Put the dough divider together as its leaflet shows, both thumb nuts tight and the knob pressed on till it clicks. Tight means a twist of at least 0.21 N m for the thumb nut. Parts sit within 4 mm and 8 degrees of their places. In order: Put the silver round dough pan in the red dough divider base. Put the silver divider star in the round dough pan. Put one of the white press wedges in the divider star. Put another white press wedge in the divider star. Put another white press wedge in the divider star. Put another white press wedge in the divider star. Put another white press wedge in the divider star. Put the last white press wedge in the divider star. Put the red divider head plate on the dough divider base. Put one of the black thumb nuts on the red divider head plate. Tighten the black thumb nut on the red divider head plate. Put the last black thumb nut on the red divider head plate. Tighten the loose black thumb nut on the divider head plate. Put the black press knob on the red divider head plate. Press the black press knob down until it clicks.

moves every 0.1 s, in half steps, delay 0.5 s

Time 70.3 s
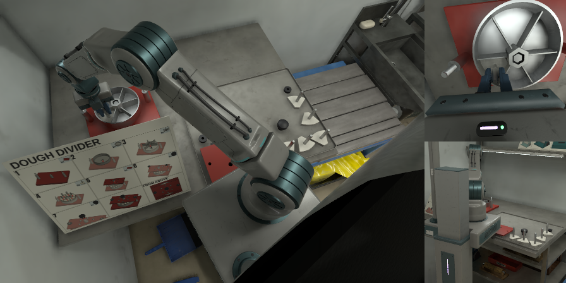C564 R405687367500600501592500539027e471581332

R497436500
R500426503
R520428510500502500500
R548440516500504500503
R577462520500508500500
R596480522498510499505
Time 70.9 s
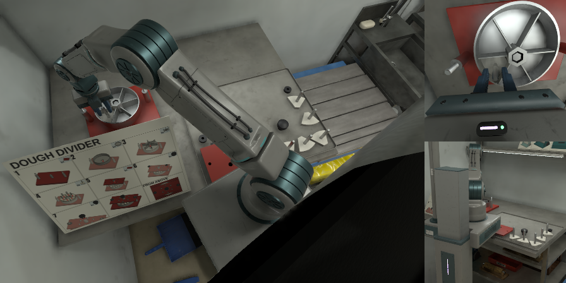C564 R405682367500600501592500539027e472578331

R608494523498510499500
R609498524500510500500
R610498522500510500500
R608496523500510500504
R607494524498510499500
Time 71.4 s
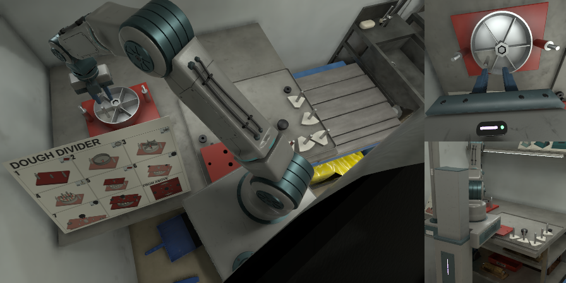C564 R413668370499600501593500537030e480568330

R608492526500510497500
R606496524501510498500
R605500523500510500503
R604500520500510500500
R607498520498508499500
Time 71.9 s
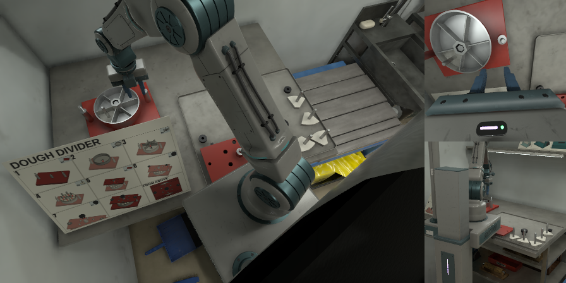C564 R443667376499600501596501527036e498554330

R607496520500508500500
R609498521500508500500
R611500518500508500500
R610500512500508497500
R610502507500508497500
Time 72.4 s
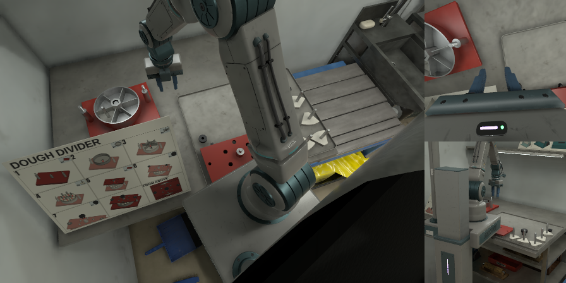C564 R470667382500600501598500519039e511548329

R609504504500508500500
R610508507500508500500
R608508508500506500500
R604506508500506500500
R602506506500506500500
